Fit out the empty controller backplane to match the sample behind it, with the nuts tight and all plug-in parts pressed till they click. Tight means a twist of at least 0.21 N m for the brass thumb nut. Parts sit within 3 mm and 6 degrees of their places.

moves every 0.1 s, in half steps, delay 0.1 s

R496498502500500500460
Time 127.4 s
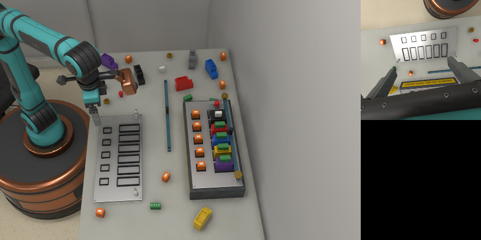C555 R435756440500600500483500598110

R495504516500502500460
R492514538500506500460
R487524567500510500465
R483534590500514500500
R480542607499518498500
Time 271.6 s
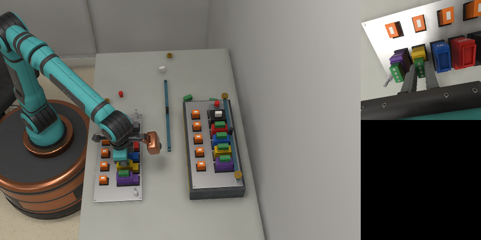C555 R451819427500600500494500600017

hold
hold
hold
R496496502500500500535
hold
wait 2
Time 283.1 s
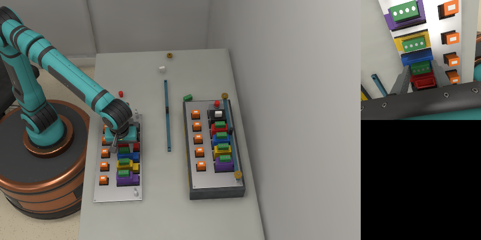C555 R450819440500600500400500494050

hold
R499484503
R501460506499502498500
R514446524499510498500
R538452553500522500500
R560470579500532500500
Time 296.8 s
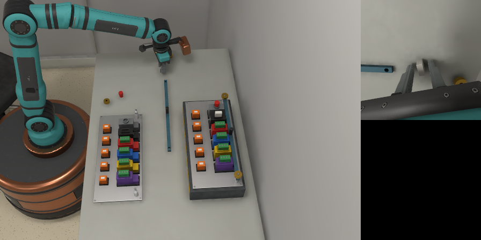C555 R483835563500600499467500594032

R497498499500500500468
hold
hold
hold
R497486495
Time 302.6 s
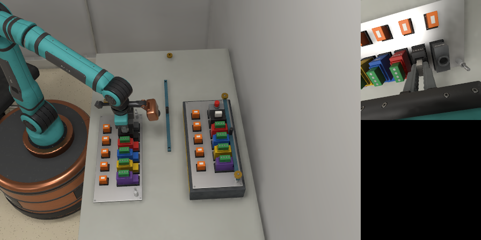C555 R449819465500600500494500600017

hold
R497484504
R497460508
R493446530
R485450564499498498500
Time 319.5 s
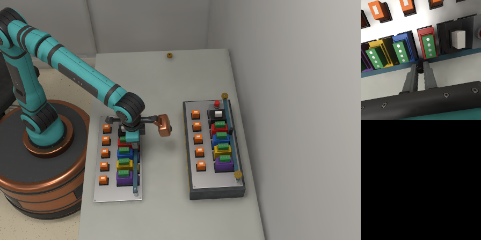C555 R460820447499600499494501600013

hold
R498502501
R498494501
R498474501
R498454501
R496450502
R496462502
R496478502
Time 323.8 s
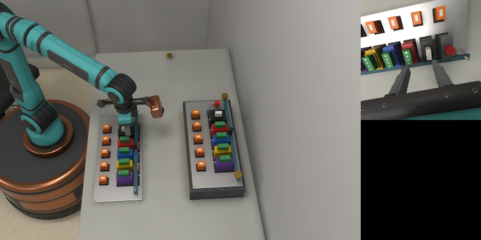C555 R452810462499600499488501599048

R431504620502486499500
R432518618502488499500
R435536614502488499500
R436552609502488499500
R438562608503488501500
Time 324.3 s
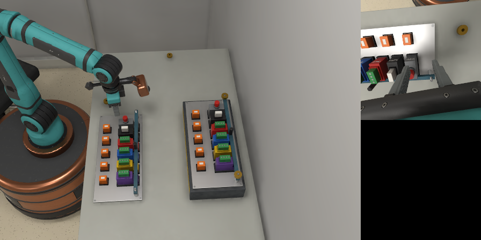C555 R438812487500600499478501598048

R441562604503488501500
R443560601502488499500
R449556589502490499500
R455548575502492499500
R469536554
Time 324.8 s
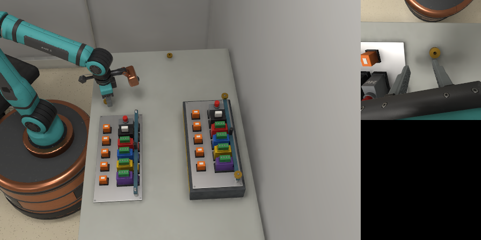C555 R426825508500600500470501595048

R482520531
R493508513500498500500
hold
hold
hold
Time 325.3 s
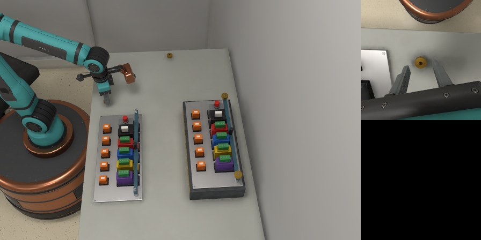C555 R422830515500600500467500594048

hold
hold
hold
R499498498
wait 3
R498508501
R496520502502502499500
R496528502
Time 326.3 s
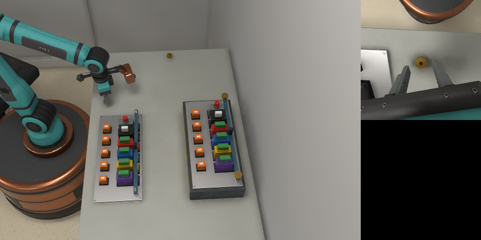C555 R422830515500600500467500594048

R497530499
R499524498500500500500
R499518498
hold
R498502501
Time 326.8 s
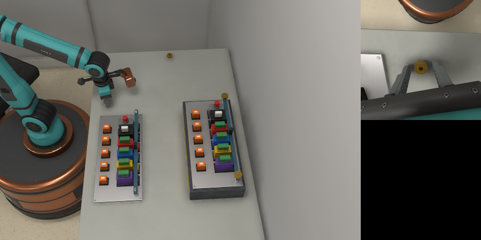C555 R422836515500600500468500595048

hold
hold
R498498501500500500460
R500498500500500500460
R500498500500500500460
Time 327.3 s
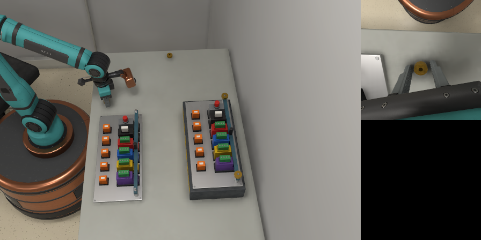C555 R422837515500600500468500595029

hold
R500486496500498500500
R501462488499496498500
R508442467499486498500
R519434436500474500500
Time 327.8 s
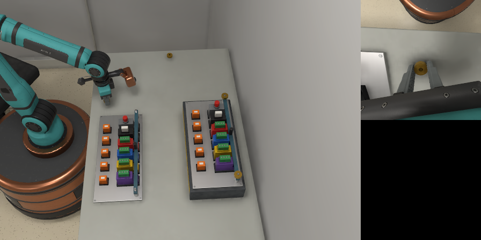C555 R423834514500600500466500594026

R532434408500462500500
R539440391498456501500
R541442383498452501500
R539442379498450501500
R541444378498450501500
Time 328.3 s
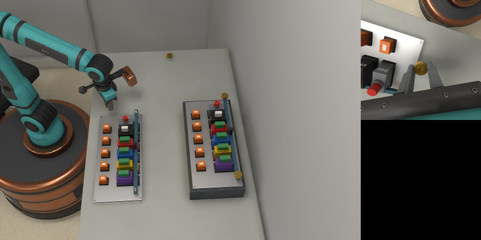C555 R430821494500600501441500581026

R539444379498450501500
R540448381498450501500
R540454381498450501500
R540468381498450501500
R542482380500450500500
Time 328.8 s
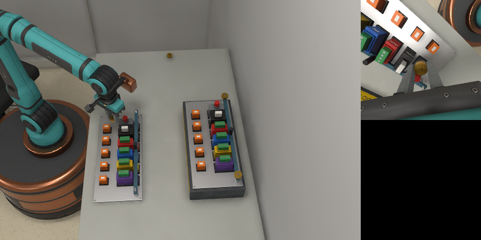C555 R439810469500600501416500554026

R540492381500452500500
R540498381499452498500
R540500381497452499500
R540500381497450499500
R541500383498450501500
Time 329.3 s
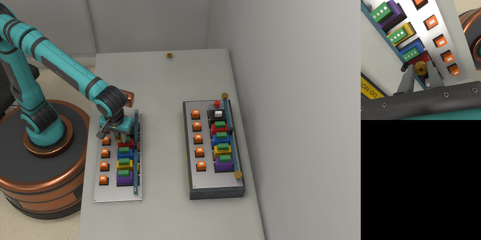C555 R448809444500600501402500521026

R539500383498450501500
R539500383498452501500
R539500383497452499500
R539508383499452498500
R539522388499452498500
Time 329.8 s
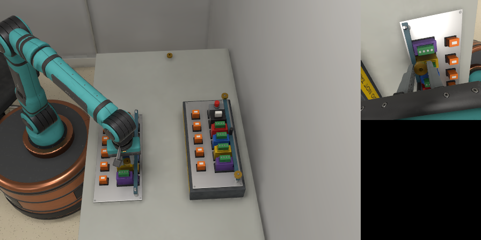C555 R457810419500600501401500485026

R533538402500458500500
R527550426498468501500
R516546452497480499500
hold
R501510493
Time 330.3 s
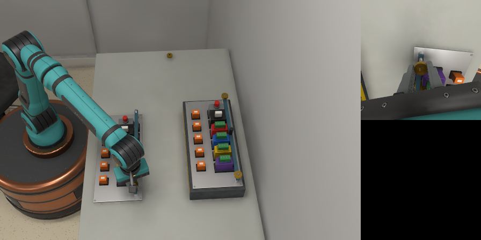C555 R463818402500600500408500461026

hold
R498498501500500500500
hold
hold
R497500504
R497504504
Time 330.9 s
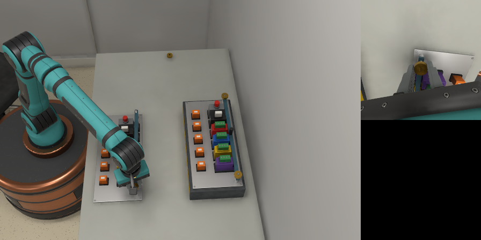C555 R463819401500600500408500460026

R497508504
R498510501
R498512501
R498512501
R496512502
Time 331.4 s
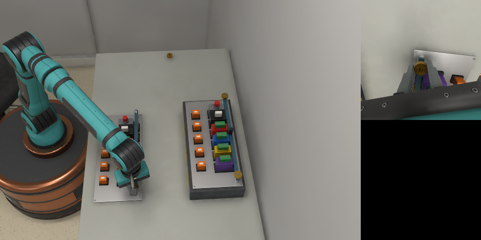C555 R463821401500600500408500460026

R496510502
hold
R498500501
hold
hold
R498500501500546500500
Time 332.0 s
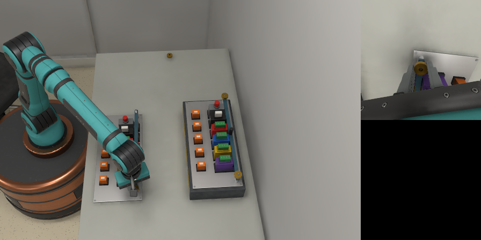C555 R463823401500600500408500460026

R498500501500592500500
R498500501500628500500
R498500501500640500500
R496500502500642500500
R496500502498644501500
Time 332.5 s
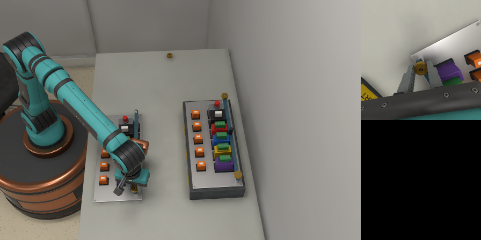C555 R463823401500600500405500530026

R496500502498644501500
R496500502498644501500
R498500501500642500500
R498500501500644500500
R498500501500644500500
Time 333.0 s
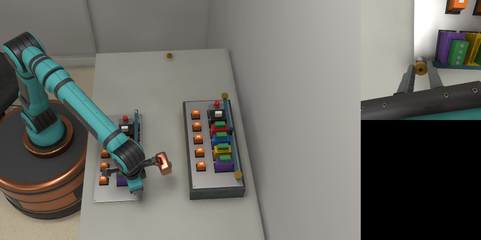C555 R463824401499600500477500597026

R499500503498644501500
R499500503498644501500
R499500503498644501500
R498500501498644501500
R498500501498644501500
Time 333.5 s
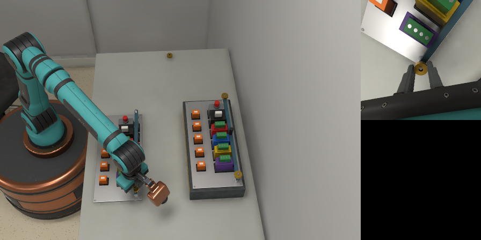C555 R463824401500600501572500569026

R498500501498642501500
R498500501498642501500
R498500501498644501500
R498500501499644503500
R498500501501644502500
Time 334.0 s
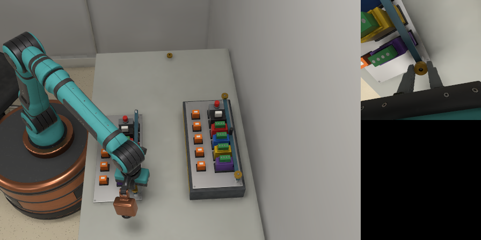C555 R463824401500600500596500473026

R498500501501644502500
R498500501501644502500
R498500501501644502500
R498500501501644502500
R498500501501640502500
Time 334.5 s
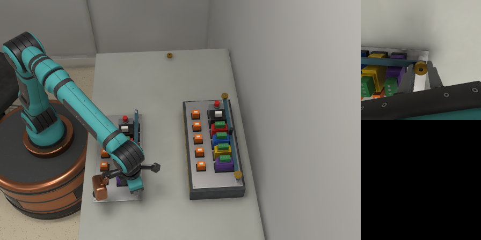C555 R463824401501600500525500403026

R498500501501624502500
R498500501500602500500
R498500501500566500500
hold
hold
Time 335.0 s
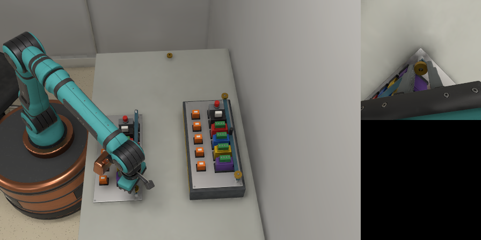C555 R463824401500600500452500412026

hold
hold
R498496501
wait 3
R498496501500500500510
hold
R498498501500496500500
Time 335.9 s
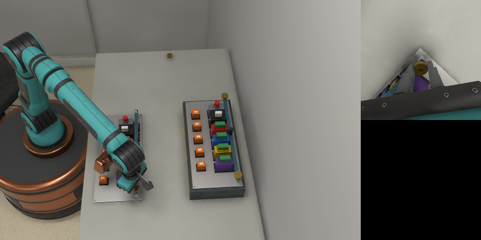C555 R463824401500600500450500413037

R498498501500464500500
R498500501500420500500
R498500501500382500500
R497500504500364500500
R497498504500360500500
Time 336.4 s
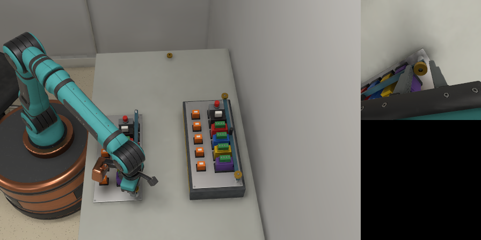C555 R463824401500600500484500401036

R497496504500358500500
R498496501501358497500
R498496501501358497500
R498496501499358498500
R498496501499358498500
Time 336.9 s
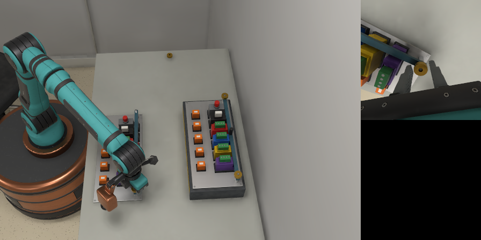C555 R463824401500600501577501436036

R496496502499358498500
R496496502500358500500
R496496502500358500500
R498496501500358500500
R498498501501358497500
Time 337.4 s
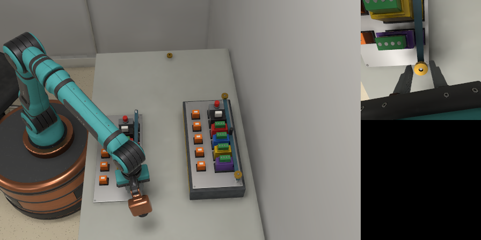C555 R463824401499600500594501533036

R498498501501360497500
R498498501501360497500
R498496501500358500500
R498496501500358500500
R498496501500358500500
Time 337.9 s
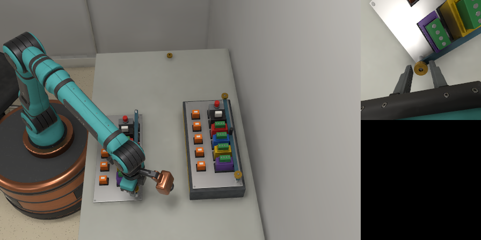C555 R463824401500600500520500598036

R496496502502358499500
R496496502502358499500
R498496501502358499500
R499496503500358500500
R499498503500358500500
